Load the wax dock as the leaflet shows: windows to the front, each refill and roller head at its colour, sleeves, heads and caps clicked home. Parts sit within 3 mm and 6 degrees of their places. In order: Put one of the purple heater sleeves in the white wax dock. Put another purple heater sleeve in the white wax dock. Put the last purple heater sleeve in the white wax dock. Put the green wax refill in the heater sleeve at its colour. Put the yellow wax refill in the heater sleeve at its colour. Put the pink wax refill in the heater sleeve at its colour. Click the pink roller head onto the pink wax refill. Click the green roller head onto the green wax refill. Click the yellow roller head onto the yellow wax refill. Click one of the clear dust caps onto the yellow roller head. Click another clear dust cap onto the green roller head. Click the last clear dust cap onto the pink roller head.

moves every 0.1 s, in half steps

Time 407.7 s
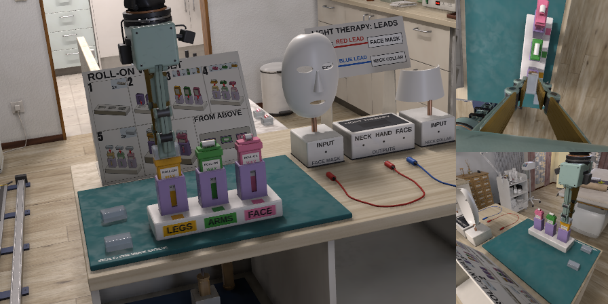C519 R460601561501600500527499404026e377441596

R498506499500500500517
R498502499
hold
R500498500
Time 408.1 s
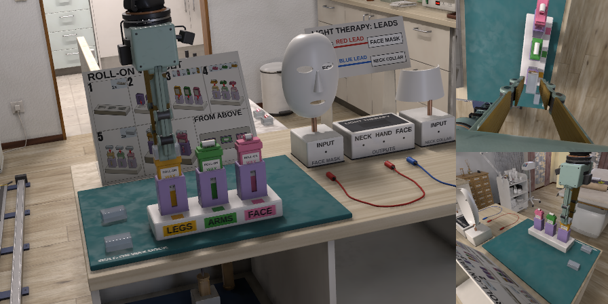C519 R460602561501600500527500404043e377441596

hold
hold
hold
hold
R499482502
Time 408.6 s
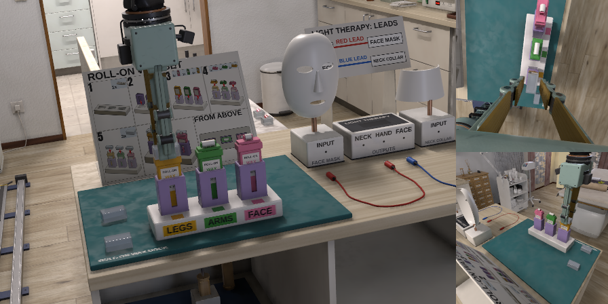C519 R460601561501600500527499404043e376441596

R497462501
R491440495
R483436486
R465462473
